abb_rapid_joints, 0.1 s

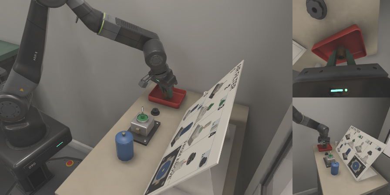R joints -48 38 78 14 45 -36, 477 430 910, 9 37 -93, -97 24 0, 27. Torso joints 384. Camera 815 -247 1443, -44 67 -60, 83 55 0
MoveAbsJ [-48.2,38.1,77.7,14.3,45.1,-36.2], vmax, fine, tool0;
g_MoveTo 26.9;
Set_torso [384.2];

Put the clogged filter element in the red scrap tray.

MoveAbsJ [-48.2,38.2,77.7,14.2,45.1,-36.2], vmax, fine, tool0;
g_MoveTo 45.9;
